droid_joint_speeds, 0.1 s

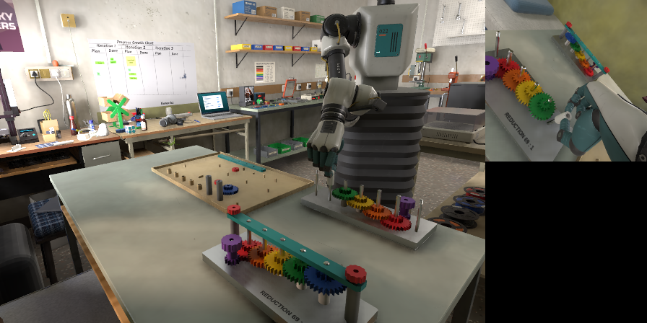R joints 24 -3 88 -16 -76 20, 565 -246 905, 1 0 -100, 94 -35 1, 4, tips 17 33 106, 18 59 108, 6 45 64, -10 43 57, -22 42 52. Torso joints 405. Base. Camera 1265 -348 1160, -94 -16 -30, -16 99 -3

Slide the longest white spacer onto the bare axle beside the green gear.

[-0.03, 0.00, -0.03, -0.01, 0.06, 0.02, 1.00, 0.000, 0.000, 0.000, 0.000, 0.000, 0.000, 0.000, 0.000, 0.000, 0.000, 0.000, 0.000, 0.000, 0.000, 0.000, 0.000, 0.000, 0.000, 0.00]
